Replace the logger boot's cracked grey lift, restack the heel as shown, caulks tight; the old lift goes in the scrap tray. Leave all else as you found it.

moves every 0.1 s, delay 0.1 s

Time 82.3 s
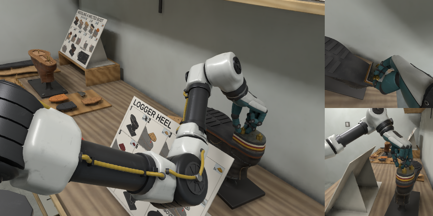C526 R566607430500600500589500545010t516533623i524559625m506557624r491540560l479539554e514593352

R498498499501447501500
R498498499501452501500t498509497r499501498l500501499
R498498499501455501500
R498498498500456501500
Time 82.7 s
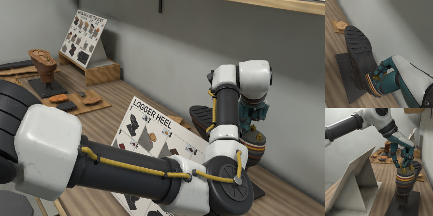C526 R566607430500600499534500594010t516533623i524560625m506558625r490541557l479541552e526582338

R499498498500457501500t500508498m499494498r500502499l500501499
R499498498500459501500
R499498498501463501500
R497498498500473500500
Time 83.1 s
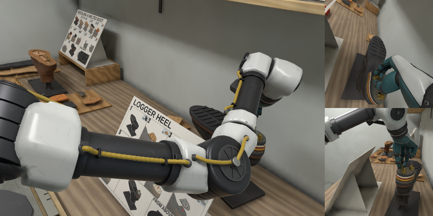C526 R566606430500600500474501597010t515533623i524560625m506558625r490543556l478542551e525577348

R497498498500486500500
Rt499506498m500496498
Rt499508498m500495498
Rt499509498
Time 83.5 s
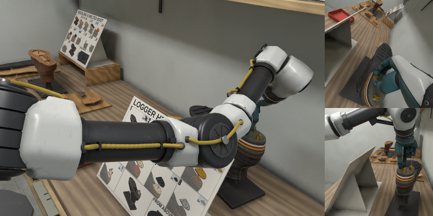C526 R566606431500600500451500587010t515533624i524559625m505557625r490543556l478542551e522572358

R498498498500502500500t500507498i499496499m500496498
R499498498500513500500t500502499i500499499m500499499
R499498498500526499500t500499500i500501500m500501500
R499498497500536499500t500497500i500503500m500503500
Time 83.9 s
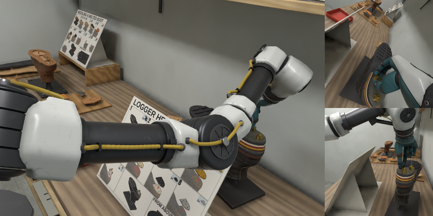C526 R566606431499600500457500590011t515532624i524559625m505558625r490543556l478542551e523573355

R498498498500541500500
R498498499501543501500t500499500
R497498500501544500500
R498498500501545500500
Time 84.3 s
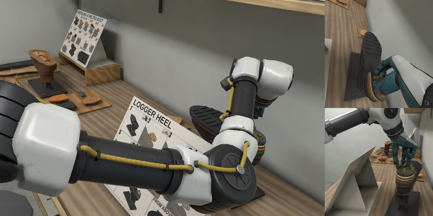C526 R566606430500600499510501600017t515530624i524562625m505561625r490543556l478542551e527579339

R498498500500547500500
R499498500500550500500
R498498501500552500500
R498499500499553500500
